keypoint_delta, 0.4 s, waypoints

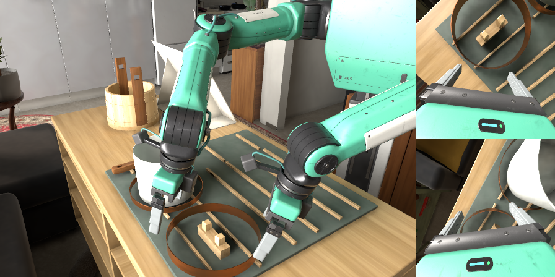R -89 465 573, -21 98 7, 30 0 95, 110. L 114 467 507, -30 95 9, 30 0 95, 110. Base. Camera 541, 0 45 89, 100 0 0

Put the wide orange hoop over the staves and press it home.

R501502500499500499499500499 L500501499501501501501500501 B500500500
